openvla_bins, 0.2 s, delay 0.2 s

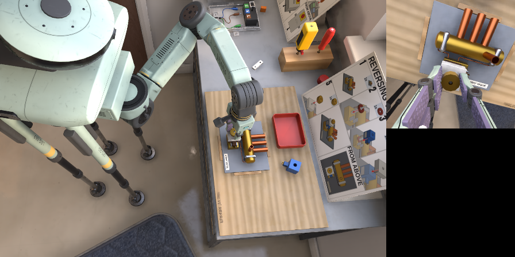R 142 9 1034, 0 40 92, 36 86 -38, 28. Base. Camera 1053, 0 -40 -92

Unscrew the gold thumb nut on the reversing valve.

128 128 128 128 128 128 91 128 128 128
